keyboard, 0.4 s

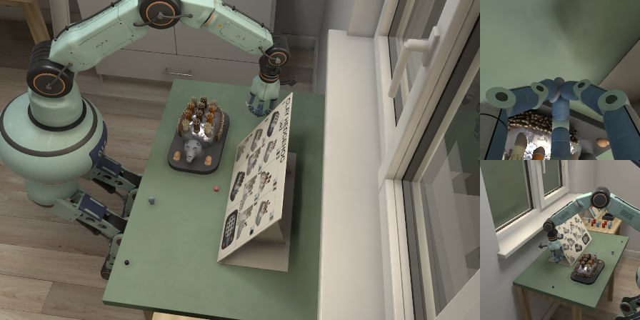R 86 1115 1101, -13 99 3, -19 0 -98, 3, tips 0 -12 146, 7 5 146, -8 5 145. Base. Camera 1210, 2 78 63, 100 -2 0

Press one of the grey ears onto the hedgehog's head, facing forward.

> a57 r56 w5 x3 thumb 0 3 -3 index -3 -3 -3 middle 3 -3 -3
